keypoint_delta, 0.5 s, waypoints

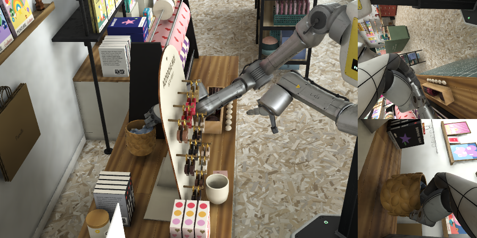R -177 1016 1450, -63 70 34, -63 -20 -75, 0, tips 16 37 135, 18 54 135, 7 48 68, -11 46 60. L 216 887 1321, -59 58 57, -77 -17 -62, 14, tips 15 -29 134, 17 -72 135, 7 -46 80, -11 -43 71. Camera 1140, -3 56 82, 100 6 0

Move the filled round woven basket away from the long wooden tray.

R492529500499500501499500501t504530488i505474487m500499500r500500500 L500500500504500503497499497t500500500i500501500m500500500r500500499
